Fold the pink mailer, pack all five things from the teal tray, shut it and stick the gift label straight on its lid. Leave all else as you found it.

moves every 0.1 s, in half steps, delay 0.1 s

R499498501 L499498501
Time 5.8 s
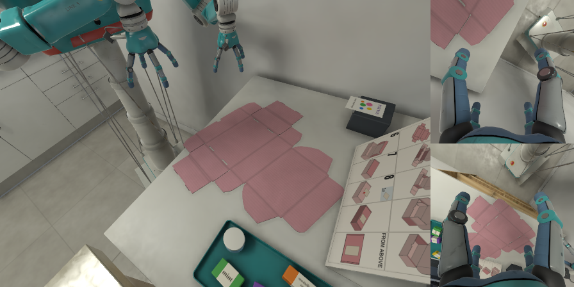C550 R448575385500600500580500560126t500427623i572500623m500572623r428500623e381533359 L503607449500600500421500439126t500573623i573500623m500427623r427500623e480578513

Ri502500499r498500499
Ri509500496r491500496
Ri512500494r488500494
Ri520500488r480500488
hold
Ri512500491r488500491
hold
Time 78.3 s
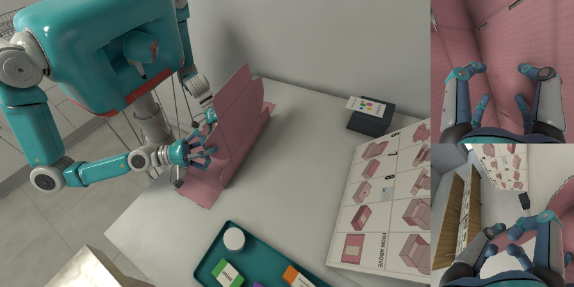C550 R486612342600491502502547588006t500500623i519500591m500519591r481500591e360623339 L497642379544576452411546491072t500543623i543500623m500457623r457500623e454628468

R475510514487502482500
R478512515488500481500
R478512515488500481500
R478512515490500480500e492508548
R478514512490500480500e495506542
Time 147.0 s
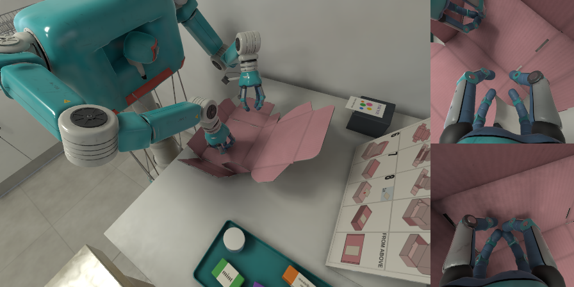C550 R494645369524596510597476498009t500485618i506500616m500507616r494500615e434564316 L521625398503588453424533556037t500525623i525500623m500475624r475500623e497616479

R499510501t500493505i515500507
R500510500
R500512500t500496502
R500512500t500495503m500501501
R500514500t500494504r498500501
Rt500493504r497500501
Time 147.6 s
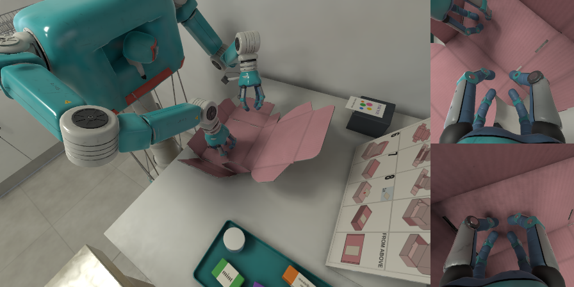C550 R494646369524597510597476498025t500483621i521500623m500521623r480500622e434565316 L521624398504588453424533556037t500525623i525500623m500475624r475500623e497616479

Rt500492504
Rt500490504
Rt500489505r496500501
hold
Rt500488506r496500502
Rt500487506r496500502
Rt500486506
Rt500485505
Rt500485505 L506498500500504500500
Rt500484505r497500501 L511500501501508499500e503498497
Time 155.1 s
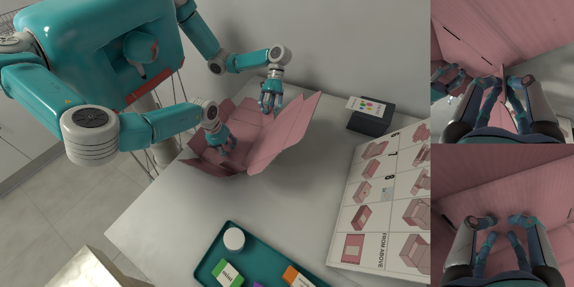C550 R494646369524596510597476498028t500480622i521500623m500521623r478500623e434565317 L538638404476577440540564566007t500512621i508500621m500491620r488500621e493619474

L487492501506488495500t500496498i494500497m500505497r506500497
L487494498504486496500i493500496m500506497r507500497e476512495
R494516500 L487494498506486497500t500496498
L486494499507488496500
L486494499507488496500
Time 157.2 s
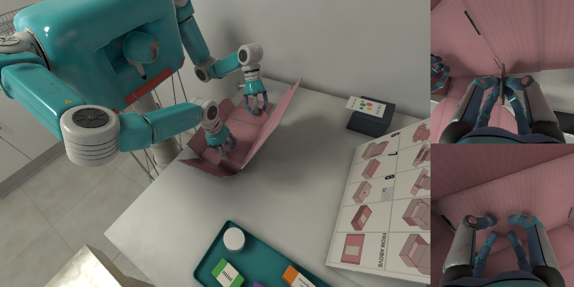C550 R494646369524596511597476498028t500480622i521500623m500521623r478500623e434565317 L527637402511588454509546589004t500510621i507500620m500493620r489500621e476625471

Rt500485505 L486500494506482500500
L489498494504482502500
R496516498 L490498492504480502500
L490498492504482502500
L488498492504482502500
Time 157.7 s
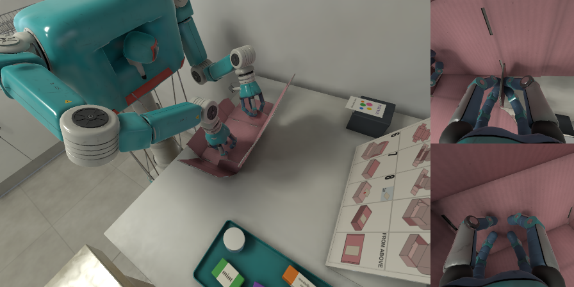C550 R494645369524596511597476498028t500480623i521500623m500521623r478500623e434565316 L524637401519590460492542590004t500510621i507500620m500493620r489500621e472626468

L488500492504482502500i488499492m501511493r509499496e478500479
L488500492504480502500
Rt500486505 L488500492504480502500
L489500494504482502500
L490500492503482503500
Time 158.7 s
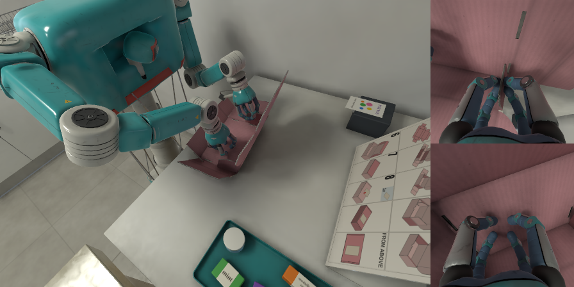C550 R494645369524597511597476498028t500480623i521500623m500521623r478500623e434565316 L521637398530592473462537585004t500510621i507500620m500493620r489500621e465625460

L493500490501482501500
L495500488501482501500e509498495
L493500490503482503500e516498496
R499514499 L495500491503480503500e506496489
L493498490500480503500i488499492m501512492r508499496e501496486
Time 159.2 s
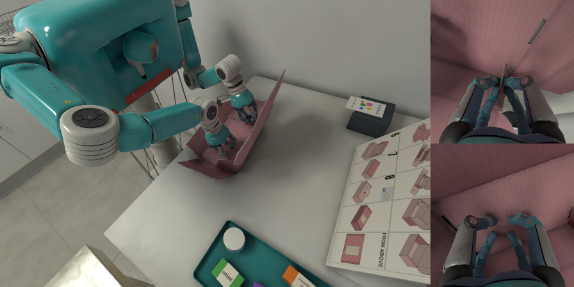C550 R494646369524597511597476498028t500480622i521500623m500521623r478500623e434565316 L520638395534592480447536577005t500510622i507500620m500493620r489500622e465624457

Rt500486505 L493498490500482503500e503496489
L495498491501486501500
hold
Li488499492m501512492r508499497
Li488499492m501513491r508499496
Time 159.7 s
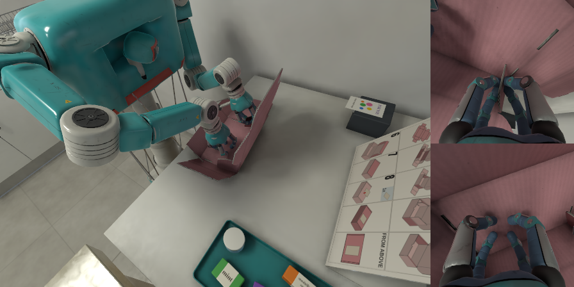C550 R494645369524597511597476498029t500479622i521500623m500521623r478500623e434565317 L520638394536592486437535569005t500511622i507500620m500493620r489500622e466623454

hold
Rt500487505 L494498500
Li488499492m501513491r508499496
L494500500i488499492m501513491r508499496
Rt500488504 L492500500i488499492m501513491r508499496
L492500500i488499492m501513491r508499496
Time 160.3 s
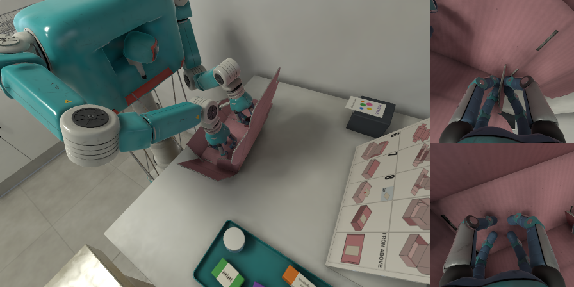C550 R494645369524597511597476498028t500480623i521500623m500521623r478500623e434565317 L519639394536592486437535569005t500511622i507500620m500493620r489500622e465624454

L493502501
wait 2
Li488499492m501513491r508499496
L496498498i488499492m501513491r508499496
Li488499492m501513491r508499496
L496500498i488499492m501513491r508499496
Rt500488504 L494502500i488499492m501513491r508499496
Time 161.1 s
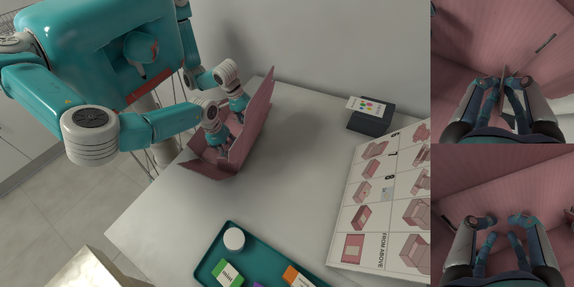C550 R494646369524597511597476498028t500480622i521500623m500521623r478500623e434565317 L519639394536592486437535569004t500511622i507500620m500493619r489500622e464624455

L492504500i488499492m501513491r508499497
L492504500i488499492m501513491r508499496
L492504500500500503500i488499492m501513491r508499496
L494506500503500506500i488499492m501513491r508499496e510498502
Rt500489505 L496508498505498509500i488499492m501513491r508499496e516498499
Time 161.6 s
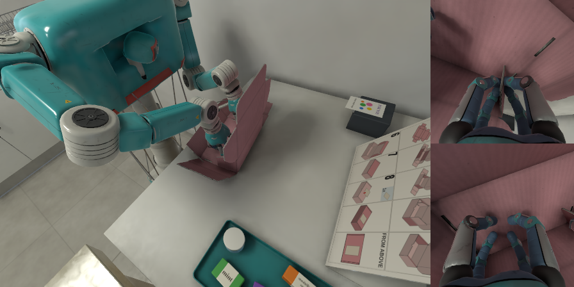C550 R494646369524597511597476498028t500480622i521500623m500521623r478500623e434565317 L518640395536592486436535569004t500511622i507500620m500493619r489500622e464624455

L499508499505498509500i488499493m501512492r508499497
L499510499504498510500i489499493m501512492r508499497
R499516499 L497512500504500510500i489499493m501512492r508499497
Rt500488504 L497516500505500509500i489499493m501512492r508499496
L497518500507498510500i489499493m501512492r508499496e511498501
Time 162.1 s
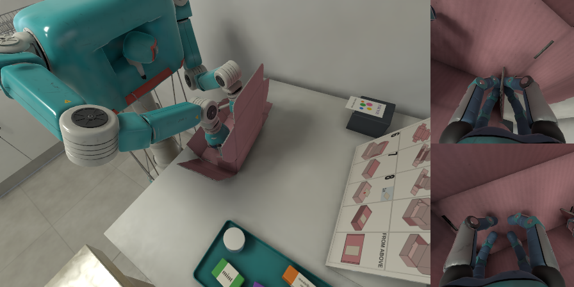C550 R494645369524597510597476498027t500481623i521500623m500521623r478500623e434565316 L518641394530595490433528569003t500510621i506500619m500493619r489500622e467623453

L499520501507498510500i489499493m501512492r508499496e514498501
Rt500487504 L499522501507500510500t500497498i489499493m501512492r508499496
L499524501507498510500t500495497i491500496m500508497r512500493
L499528501507498510500
L500524503505498509500
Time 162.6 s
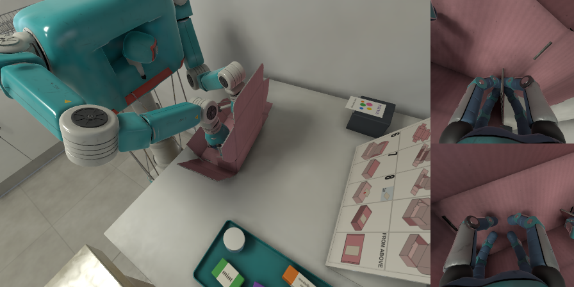C550 R494646369524596510597476498027t500481622i521500623m500521623r478500623e434565317 L518642394524597494430521569002t500509620i507500619m500493619r490500621e470622452

L500516503503500506500i490500494m500510494r510500494
Rt500486505 Lm500509495
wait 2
L501512501
L501510501
L501506501
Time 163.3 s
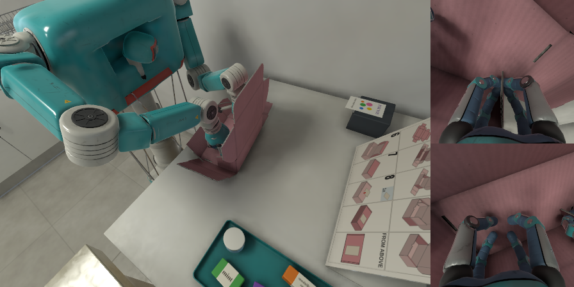C550 R494646369524596510597476498027t500481622i521500623m500521623r478500623e434565317 L517644394521598496429518568002t500508620i507500620m500493620r490500620e470622451

Rt500486505 L501504499
L501502499
L503498500
L503496500
Rt500485505 L503494500
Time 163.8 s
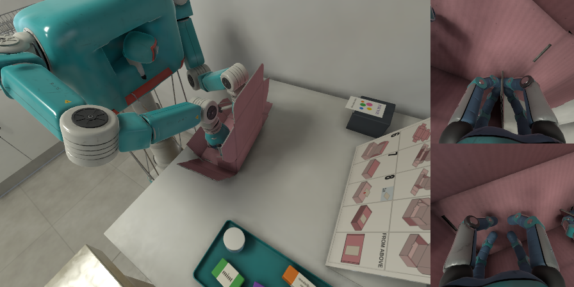C550 R494646369524597511597476498027t500480622i521500623m500521623r478500623e434565317 L517643394520598496429517569003t500509620i507500620m500493620r490500620e470621451

Lt500498499i494500497m500504497r505500497
hold
hold
R497490497 L503496500i494500497
R497466497500498500500 Le513498505
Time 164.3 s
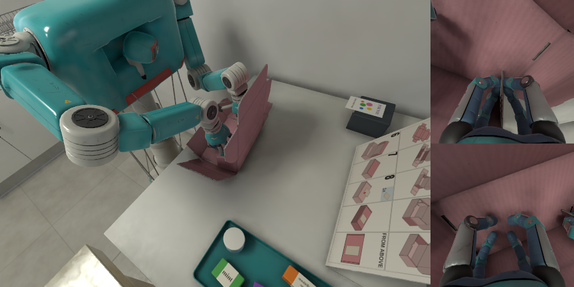C550 R494646369524597511597476498028t500480622i521500623m500521623r478500623e434565317 L518643394520598497429517569004t500509620i508500620m500492620r490500621e471621450

R500448500 L501494499
R500440500t500507498
R499440501t500511497
R497442500501500499500t500510496m500501500 L500496500
R487446495502496493500t500505498
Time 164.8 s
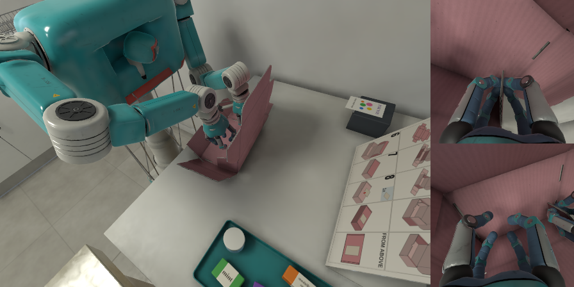C550 R494633368524597511597476499035t500473625i521500623m500521623r478500623e433558314 L518642394520598497429517569004t500509620i508500620m500492620r490500620e472621451

R474450489503492489500i501500500r499500500e470466465
R468450486505490485500m500501500
R470452484505490485500t500499500i502500500m500501500r498500500
R468454486503492486500m500501500r499500500
R467458484505492485500i502500500m500502500r498500500
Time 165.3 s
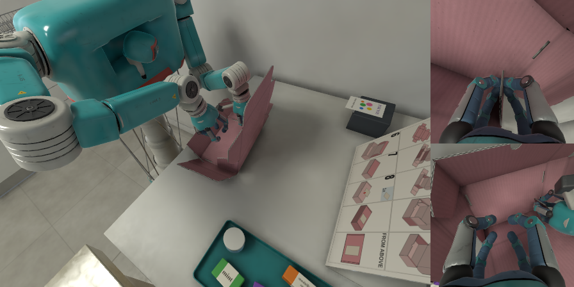C550 R487619365534592516593465505032t500477623i522500623m500522623r477500623e423549302 L518642394520598497429517569004t500509620i508500620m500492620r490500620e472620451

R460472471505490482500t500499500
R452486460507490478500t500498500i502500500m500502500r498500500
R450494454505492476500
R451494455505492476500t500498500i502500500m500502500r498500500
R453494454507492475500 L499498501r504500498
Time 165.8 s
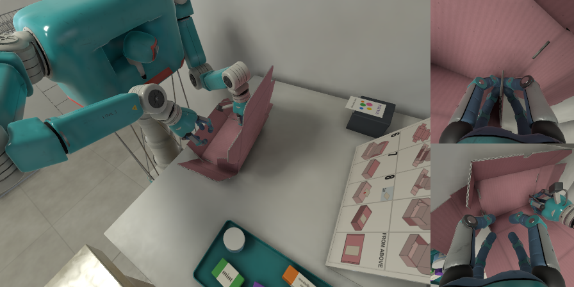C550 R477614357548584523585449509036t500475623i524500623m500524623r475500623e405549292 L518642394520598497429517569004t500509620i508500620m500492620r490500620e472620451

R451496453507492475500t500498500i502500500m500502500r498500500
R450496451505492476500
R450496451505492476500t500498500i502500500m500502500r498500500
R450496451507492475500
R451500453507492475500t500497500i503500500m500503500r497500500
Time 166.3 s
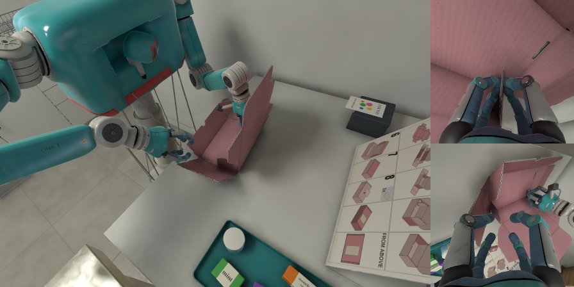C550 R463613343566568533568428512041t500472623i527500623m500527623r473500623e371549286 L518642394520598497429517569004t500509620i508500620m500492620r490500620e472620451

R462514461505494476500i503500500
R472528469507496478500t500497500i504500500m500504500r496500500
R476534471505496479500t500497500
R476536471505496479500t500497500i504500500m500504500r496500500 Lt500496498i493500496m500506497r505500498
R474536472505498479500t500497500i504500500m500504500r496500500 Lt500497499i494500497m500505498r504500499
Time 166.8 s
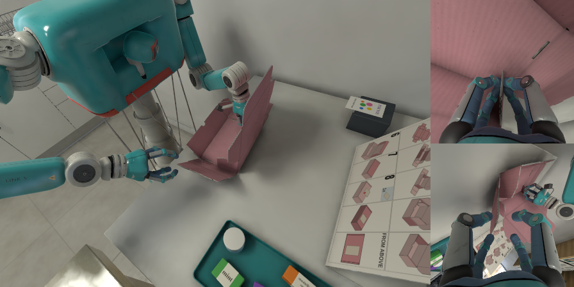C550 R454619333577551540551415511049t500468624i531500623m500531624r469500623e356554289 L518642394520598497429517569004t500509620i508500620m500492620r490500620e472620451

R476538473505498479500t500497500
R492542485505498482500t500497500i503500500m500503500r497500500 Lt500496498i493500496m500506497r505500497
R511550498506500486500t500497500i503500500m500503500r497500500 Lt500495497i491500495m500508496r507500496
R520554504506502489500 Lt500496498i493500496m500506497r505500497
R517548504505502490500
